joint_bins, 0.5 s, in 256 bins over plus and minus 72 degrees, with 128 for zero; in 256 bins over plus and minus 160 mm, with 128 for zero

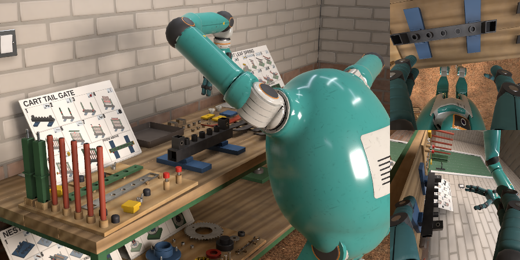R joints 80 96 -122 129 40 65 -9, 287 -174 962, 23 95 21, -24 -15 96, 126, tips 0 -75 146, 12 74 147, -12 74 147. L joints 141 46 -89 93 -58 88 -14, 437 5 1111, 5 0 -100, 2 -100 0, 121, tips 0 69 147, 12 -69 148, -12 -69 148. Torso joints 433. Base. Camera -935 1416 1523, 70 -66 -28, -69 -73 -1

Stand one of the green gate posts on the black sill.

127 127 128 127 128 128 128 255 128 128 128 128 128 128 128 128 128 127 161 127 153 118 129 123 225 128 130 125 128 128 125 128 128 125 130 128 128 128
